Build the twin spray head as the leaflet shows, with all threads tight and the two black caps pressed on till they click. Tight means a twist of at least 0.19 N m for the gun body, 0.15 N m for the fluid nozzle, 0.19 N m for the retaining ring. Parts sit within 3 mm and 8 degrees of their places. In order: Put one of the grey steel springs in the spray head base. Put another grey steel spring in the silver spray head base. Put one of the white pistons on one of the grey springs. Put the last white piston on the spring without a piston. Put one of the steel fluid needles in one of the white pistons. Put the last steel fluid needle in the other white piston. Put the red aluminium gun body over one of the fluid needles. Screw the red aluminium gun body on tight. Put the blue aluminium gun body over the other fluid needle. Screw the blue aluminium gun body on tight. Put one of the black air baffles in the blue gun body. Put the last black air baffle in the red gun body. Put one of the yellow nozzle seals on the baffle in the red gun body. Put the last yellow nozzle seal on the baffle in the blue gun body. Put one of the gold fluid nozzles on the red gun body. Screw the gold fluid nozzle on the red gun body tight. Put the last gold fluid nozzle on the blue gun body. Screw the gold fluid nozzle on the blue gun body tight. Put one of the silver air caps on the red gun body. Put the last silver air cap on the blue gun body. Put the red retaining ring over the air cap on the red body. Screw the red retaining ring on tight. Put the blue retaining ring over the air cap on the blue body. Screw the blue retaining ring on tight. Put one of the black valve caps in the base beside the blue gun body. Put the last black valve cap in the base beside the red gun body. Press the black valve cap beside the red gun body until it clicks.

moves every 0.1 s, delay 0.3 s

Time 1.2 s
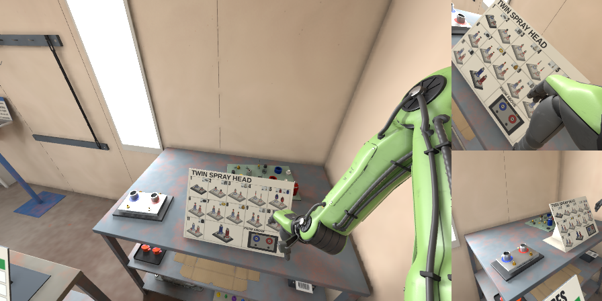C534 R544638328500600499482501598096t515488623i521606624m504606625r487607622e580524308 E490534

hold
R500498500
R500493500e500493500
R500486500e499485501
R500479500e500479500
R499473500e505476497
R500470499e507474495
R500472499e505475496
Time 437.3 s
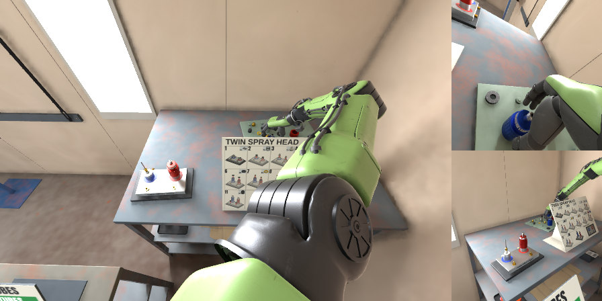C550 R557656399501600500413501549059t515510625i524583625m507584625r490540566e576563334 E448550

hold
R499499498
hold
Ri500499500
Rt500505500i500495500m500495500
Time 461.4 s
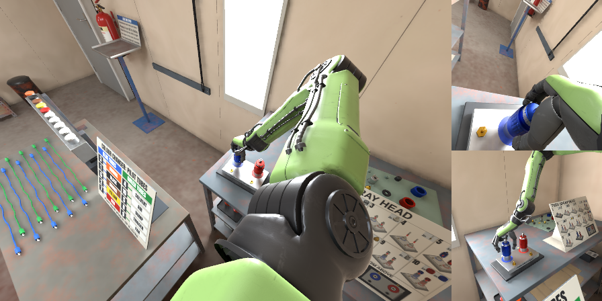C550 R516664379500600499457501590056t515511624i524582626m506582625r490540566e563553342 E448550

R500501500499484500500
R500501500497484502500
R500500500497484503500
R500498500498484502500
R500498500500484501500
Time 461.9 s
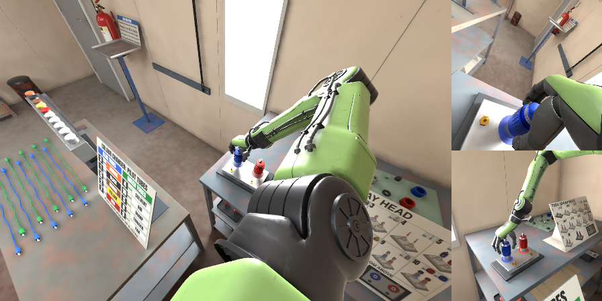C550 R516665379502600499433502574056t515511624i524582626m506582625r490540566e570557338 E448550

R500498499503484499500
R500498499504484498500
R499498499505484498500
R499498499505484498500
R500498499505485498500
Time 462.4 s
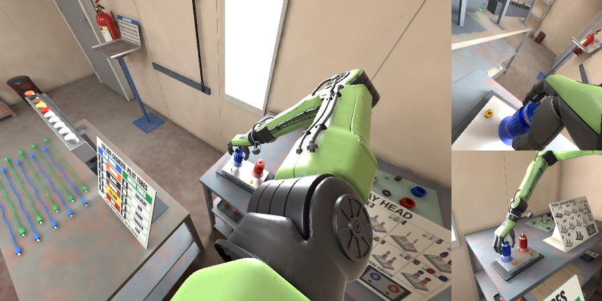C550 R516664378501600500414501551056t515511624i524582626m506582625r490540566e571558337 E448550

R500499500504490499500
hold
hold
hold
Rt500505500i500495500m500495500
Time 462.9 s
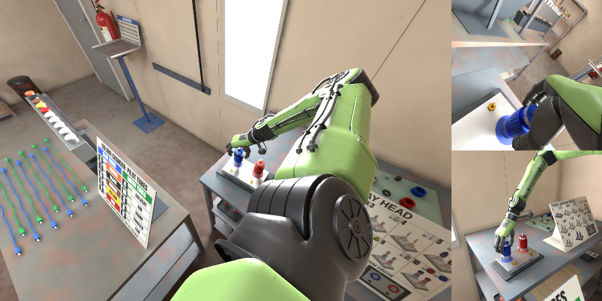C550 R516663379503600509405500530056t515511624i524582626m506582625r490540566e571558338 E448550

hold
Rt500505500i500495500m500495500
Rt500504500i500494500m500495500
Rt500504500i500494500m500495500
Rt500504500i500494500m500495500
Rt499500500i500494500m500495500
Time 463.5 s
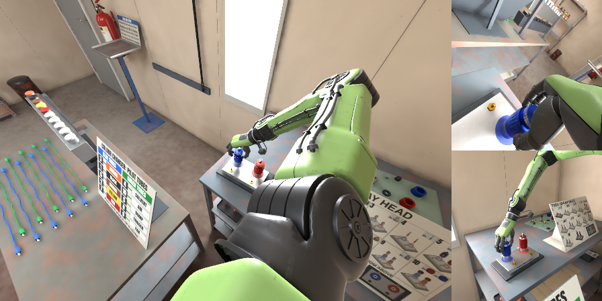C550 R516663379502600508405500530047t515515624i524578626m506578625r490540566e571558337 E448550

Rt500501500i500498500m500499500
Rt500507499i499496499m500497499r500500499
Rt501514498i499494498m500495498r500500497
Rt501517497i499492498m500493498
Rm500493498r500500497
Rt501516497i499490498m500492498r500500497
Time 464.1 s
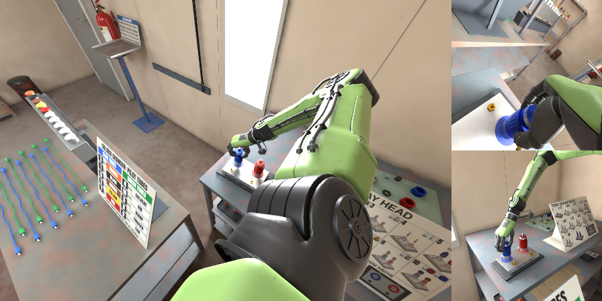C550 R516663379502600508405500530038t515518624i524571626m506572626r490540565e571558337 E448550

hold
R500500500498503500500r500500497
R500501500496510501500
R500501500495515502500r500501497
R501502500495516502500
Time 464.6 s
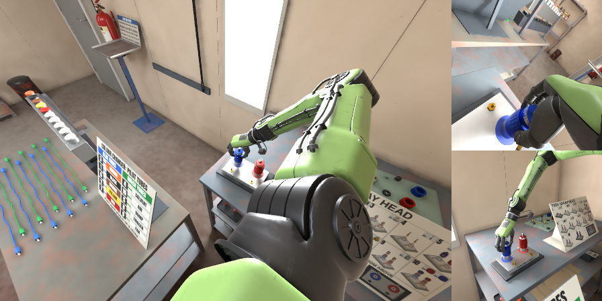C550 R516663379503600508405500531037t515519624i524571625m506572625r490540561e571558337 E448550

R501502500495516502500
R501503500495516502500t504516497r500501498
R500504499497517501500
R500504499499517499500
R500504498501516498500
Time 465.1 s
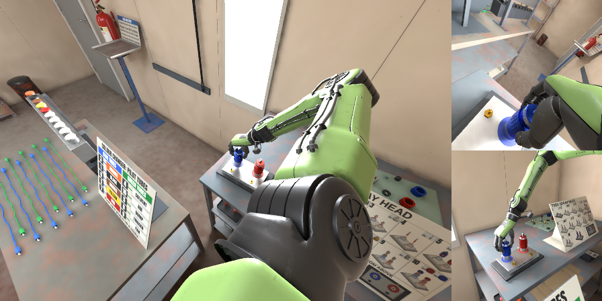C550 R516664379500600499416501554036t514519624i524570625m506571625r490541557e571558338 E448550

R500503497503516498500
R500502497502516498500
R501501498500517500500
R501501498499517502500t506517497r500501500
R501500498498516502500
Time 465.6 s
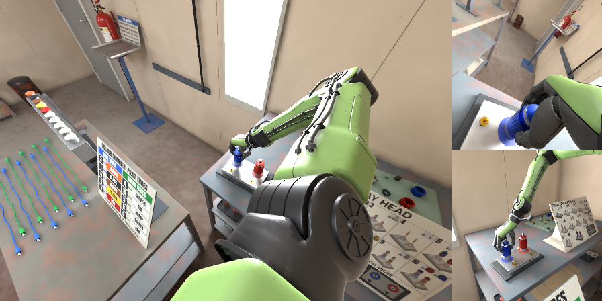C550 R516664379502600501435500576036t513519624i524570625m506571625r490542556e570558338 E448550

R501500498498516501500
R501501498499516500500
R500501498500517501500
R500501498500516503500
R501501498500516506500
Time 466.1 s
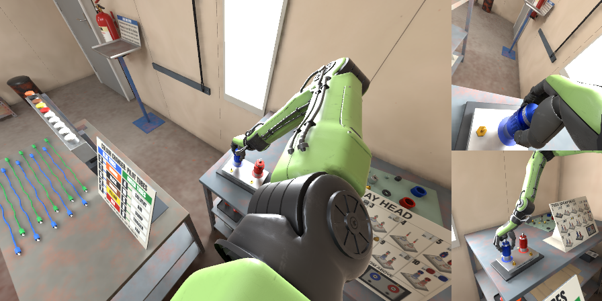C550 R516664379500600499456501590036t516520624i525571626m506572625r490543556e565554341 E448550

R501501498499516508500
R501500498499513507500
R500500498499507504500
Rt501508499i499495499m500496499
Rt499500500i500499500m500499500
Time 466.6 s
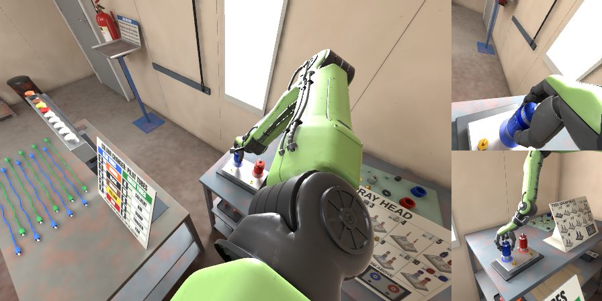C550 R517664379491600500487499599036t516520624i525571626m506572625r490543556e557551345 E448550

Rt500498500i500501500m500501500
Rt500497500i500502500m500502500
Rt501496500i500503500m500504500
Rt500493500i500510500m500508500r500499502
Ri499510499m500510499r500498506
Rt499496500i499506500m500506500r500497507
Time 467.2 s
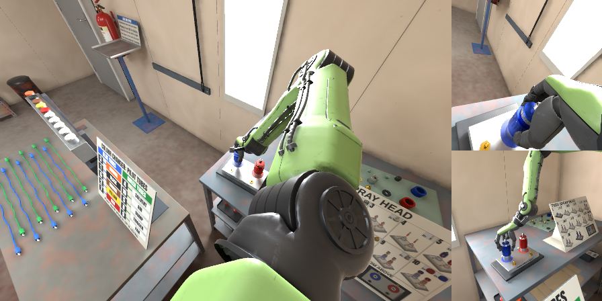C550 R517664379489599500490499600042t516517624i525574626m506574626r490543556e557551345 E448550

Ri499502500r500498506
Rm500499500r500499504
R500500500501497498500r500500503
R499500500501490494500
R498500500501485492500i500499500
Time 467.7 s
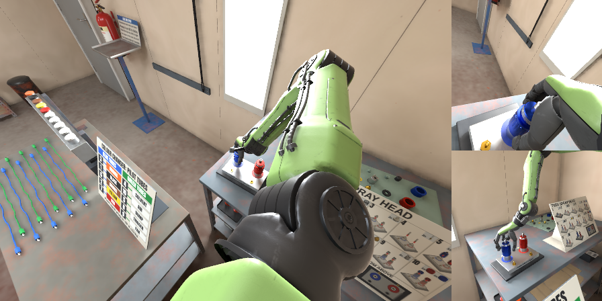C550 R517664378489599499490499600058t515511624i524583626m506584626r490540563e557551345 E448550

R499500500500484493500
R500500500500484496500
R500499500499484498500
R500500500500484499500
R499500500501484499500
